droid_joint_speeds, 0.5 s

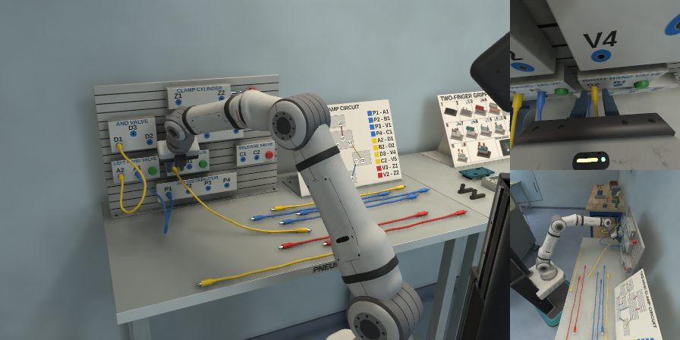R joints 28 27 79 -27 39 42, 657 -394 155, 37 -52 -77, -82 -58 0, 26. Torso joints 340. Base. Camera 149 679 606, 22 -90 -37, -97 -24 0

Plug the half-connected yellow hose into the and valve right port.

[-0.03, -0.24, 0.25, -0.25, 0.52, 0.88, 0.76, 0.000, 0.000, 0.000, 0.000]
